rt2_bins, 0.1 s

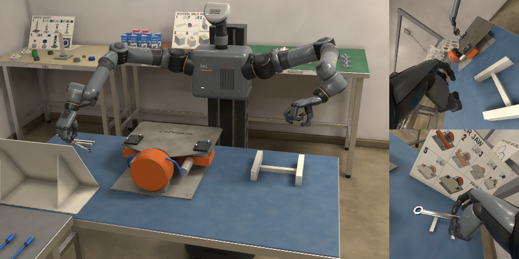R 638 -539 120, -2 0 -100, 99 -16 -2, 2, tips 17 32 108, 25 56 109, 6 45 64, -14 43 56. L 518 414 233, 35 -14 -92, -25 94 -24, 16, tips 17 -23 108, 26 -69 109, 6 -44 75, -13 -40 67. Base. Camera 2228 515 990, -87 -27 -41, -28 96 -3

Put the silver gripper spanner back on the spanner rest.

0 130 119 119 128 128 128 255 128 128 128 128 128 128 128 128 128 128 128 128 128 128 128 128 128 128 212 128 128 128 128 128 128 128 128 128 128 128 128 128 128 128
